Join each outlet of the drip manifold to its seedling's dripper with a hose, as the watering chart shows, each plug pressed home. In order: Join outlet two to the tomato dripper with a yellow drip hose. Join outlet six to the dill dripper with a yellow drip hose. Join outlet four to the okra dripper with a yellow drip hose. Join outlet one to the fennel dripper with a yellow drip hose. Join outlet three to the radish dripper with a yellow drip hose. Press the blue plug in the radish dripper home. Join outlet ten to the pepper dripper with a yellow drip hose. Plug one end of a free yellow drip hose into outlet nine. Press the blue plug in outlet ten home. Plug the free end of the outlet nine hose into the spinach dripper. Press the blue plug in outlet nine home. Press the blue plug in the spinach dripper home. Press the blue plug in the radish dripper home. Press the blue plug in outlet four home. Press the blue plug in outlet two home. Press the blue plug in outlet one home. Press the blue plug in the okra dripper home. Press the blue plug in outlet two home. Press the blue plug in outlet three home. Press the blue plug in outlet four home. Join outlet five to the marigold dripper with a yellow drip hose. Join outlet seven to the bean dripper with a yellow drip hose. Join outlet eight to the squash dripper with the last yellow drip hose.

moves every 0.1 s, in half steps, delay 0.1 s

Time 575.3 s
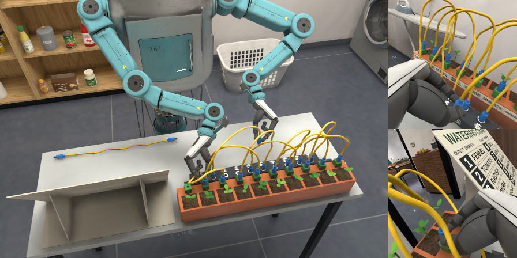C546 R505717401530555422407500464000t515536624i516557626m506545562e449678472 L556717444465558426410500543003t514466624i516442625m507455562e598662534

R500498500
R500494500
R500490500
R500488500
hold
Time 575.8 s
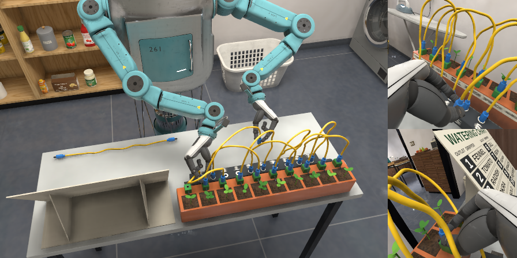C546 R505717401530556423407500464000t512536624i516556626m506545562e449678471 L556717444465558426410500543003t514466624i516442625m507455562e598662534

R498494500
R498498500
hold
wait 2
R498502500
R498508502
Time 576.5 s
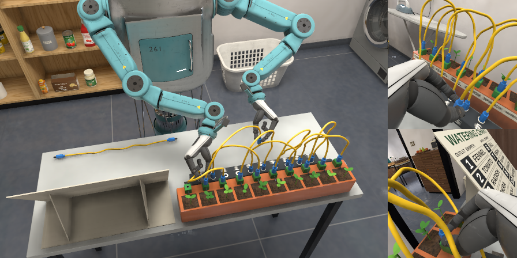C546 R505717401530556422407500464000t512536624i516556626m506545562e449678471 L556717444465558426410500543003t514466624i516442625m507455562e598662534

R496512503
R498518500
R498520500
hold
hold
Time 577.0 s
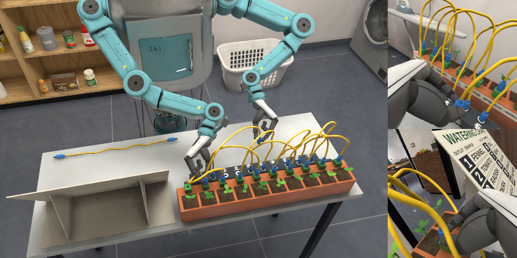C546 R505717401530554422407500464000t515536624i516556626m506545562e449679472 L556717444465558426410500543003t514466624i516442625m507455562e598662534

R498516500
R498518500
hold
hold
R500506498t504535483i507465479m500500501
R503490493t503515494i503485492m500500502
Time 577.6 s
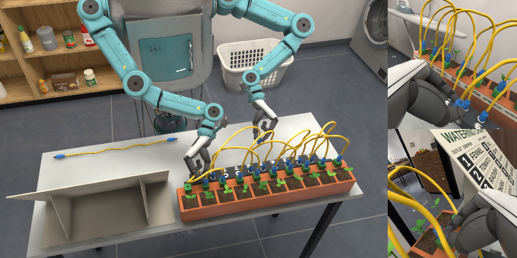C546 R504718402530555422406500465000t514542622i517551624m506545563e449679472 L556717444465558426410500543003t514466624i516442625m507455562e598662534

R503488493t502496501i500505500m500500506
R501492496t502487502i498514501m500499506
R501496504500500502500i498513502m500499505
R499496516503500504500t501488502i498511502m500500503
R499492529503500504500t501494501i499507501m500500503
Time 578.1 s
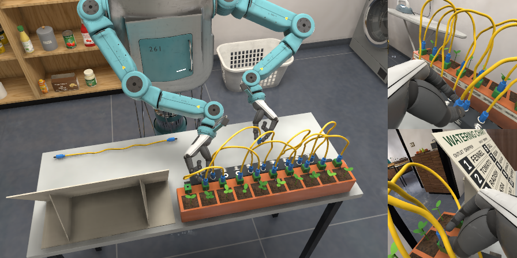C546 R504716404529557423406499465010t515529624i515564625m506544570e448679471 L556717444465558426410500543003t514466624i516442625m507455562e598662534

R499490537501498504500t500498501i499505501m500500504
R498490545500494502500
R495490552500490500500t500501500
R484490558500488500500m500499501e453522490
R471494564500484500500i500498499e442524486
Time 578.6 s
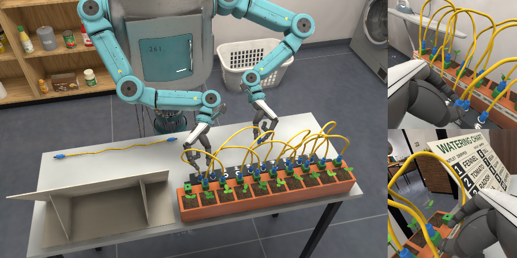C546 R503713416533557425409498458012t515528625i515568626m506544574e440684470 L556717444465558426410500543003t514466624i516442625m507455562e598662534

R460496567500480502500i500497499e429528489
R447498563503480504500e420540505
R428500550506480509500e410548519
R413500535507482517500i500499500e403546526
R405500524509484525500e406538532
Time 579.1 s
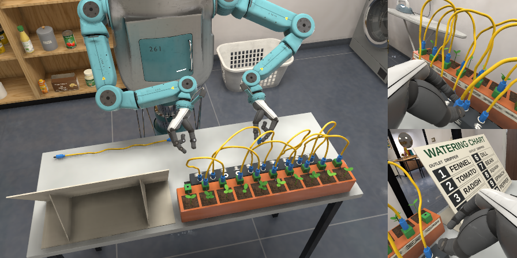C546 R484713432542564436420493441010t515529624i515565625m506543574e417695472 L556717444465558426410500543003t514466624i516442625m507455562e598662534

R404502520509486529500e411532537
R404504518510486531500e414526541 L500500500
R405502514510484531500e414520543
R408502511512484530500e417514546 L493502497
R412502510512484530500e423508547 L485504495500498500500
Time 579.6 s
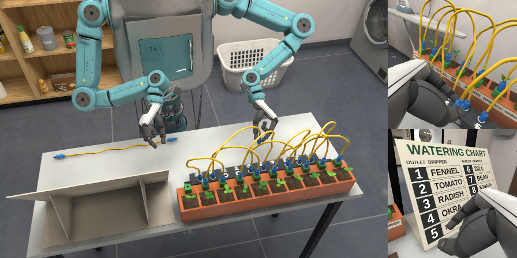C546 R461714437532579448432481429010t515529624i515565625m506543574e393701484 L555717444465558426410500543003t514466624i516442625m507455562e598662534

R414502508512482530500e425502545 L480506492500496498500e488528488
R418502507512482530500e424488529 L477506488500494498500e483536487
R421504505512482530500 L475510484498494498500e479540484
R425506504510482531500 L470512481498494498500e474546480
R425506504512484530500 L468514480500492500500e470550479
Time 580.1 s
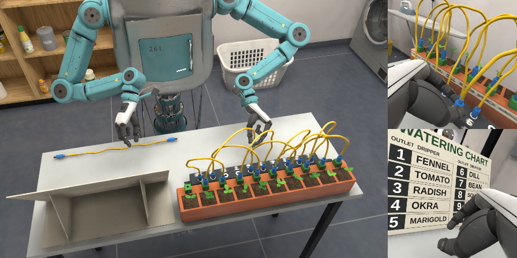C546 R438715439515591461452473417010t515529624i515565625m506543574e373696490 L549719440469557424408502539003t514466624i516442625m507455562e593671530

R425508504512484530500 L469512477500490500500e466552480
R427508503511482528500 L471512475500490500500e462552481
R427508503511482528500 L473514475500490500500e458550481
R427510503512484530500 L474514472500490500500e456548482
R427510503514484530500 L478514470498490498500e454544482
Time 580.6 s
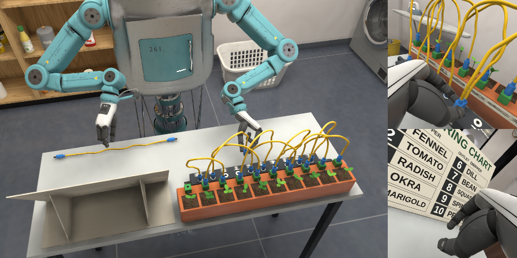C546 R418717441495596472474472408010t515529624i515565625m506543574e355681492 L542723433476558422405501530003t514466624i516442625m507455562e582685525

R428512505514482530500 L482514469498490498500e457534480
R428512505512482530500 L482514471500490500500
R428516505512482530500 L487512472500492500500
R427516503512482530500 L489510474500494500500
R428518505511484528500 L492506477500496500500
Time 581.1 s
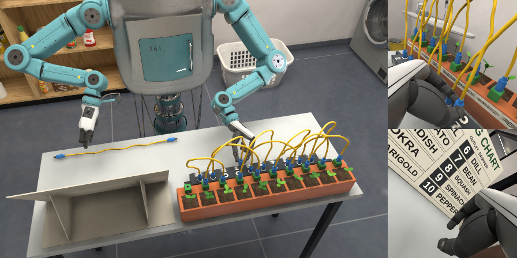C546 R397721443471594481497479402010t515529624i515565625m506543574e343663496 L538726426483557420403502522003t514466624i516442625m507455562e572691519

R430520507511484526500 L493504483500496500500e480514490
R434522506511486524500 L495504487500496500500e479516498
R440524505510488522500 L496504491e482514499
R446524504508488519500 L499502494
R452524505507488517500
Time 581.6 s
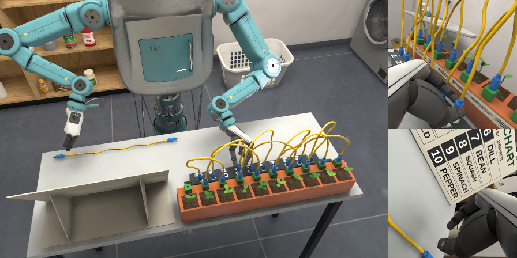C546 R378727445452587485515491402010t515529624i515565625m506543574e338651500 L536727422485557420402502520003t514466624i516442625m507455562e568694517

R460522503507490515500
R464518501505492513500
R470514502504494509500
R476510502503496507500
R486506503
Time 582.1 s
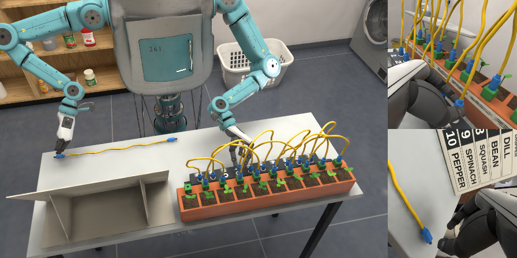C546 R370731446445582485521497402010t515529624i515565625m506543574e337648501 L536727422485557419402502520003t514466624i516442625m507455562e568694517

R496502501500500502500
hold
hold
L498500500
L498502498496500503500
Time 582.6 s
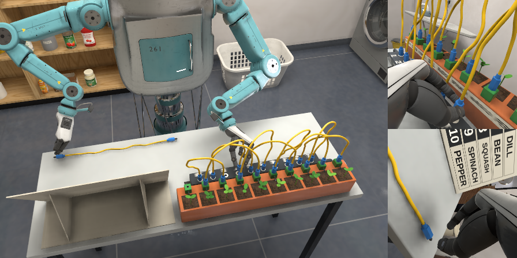C546 R369731446444582485521497402010t515529624i515565625m506543574e337648501 L536727422485557419402502520003t514466624i516442625m507455562e568694517

L496506499495500505500e490512512
L498506500496500503500e488514514
L500506500498500500500e490512512
hold
L500506500
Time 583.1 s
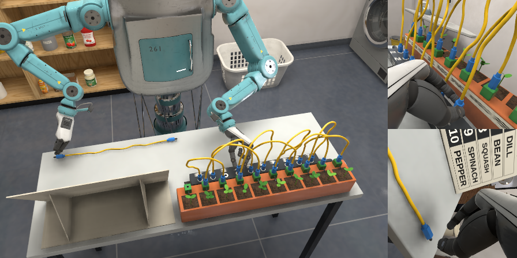C546 R369731446444582485521497402010t515529624i515565625m506543574e337648501 L536729422484555418402500520002t514466624i516442625m507455562e566697520

L500508500
L500508500
L500506500
L500508500
hold
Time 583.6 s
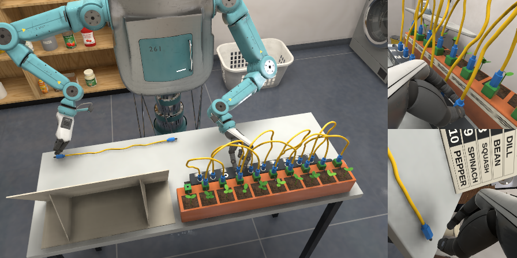C546 R369731446444582485521497402010t515529624i515565625m506543574e337648501 L536730422484554418402500520002t514466624i516442625m507455562e565697520

Lt502478492i504521491
Lt503475489i505525488
Lt503471487i505528486
Lt504468485i506531484
L500506500t505463481i507536479
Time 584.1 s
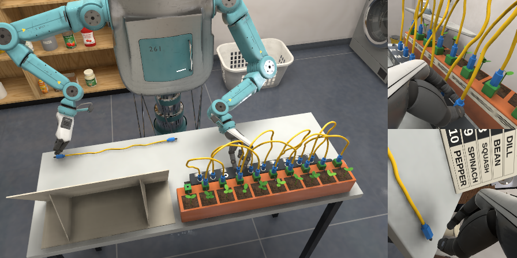C546 R369731446444582485521497402010t515529624i515565625m506543574e337648501 L536730422484554418402500520002t514465624i517442625m507455562e565697520

L500510500
L500514502
L500514502t505464481
hold
L500514500
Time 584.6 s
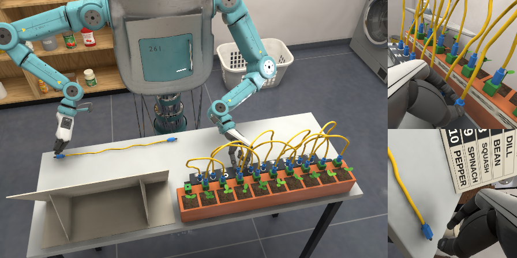C546 R369731446444582485521497402010t515529624i515565625m506543574e337648501 L536731422484554417402501520001t514464624i516442625m507455562e565698521

L500516500
hold
R500500498 L500512500
L500512500
L500514500
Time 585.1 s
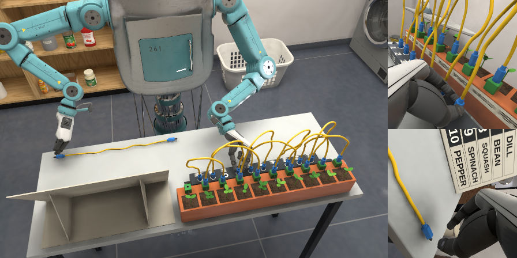C546 R369731446444582485521497402010t515529624i515565625m506543574e337648501 L536732422484554417402501520001t515464624i516442625m507455562e565698521

hold
L500516500
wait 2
L500514498
L500508498
L500502500
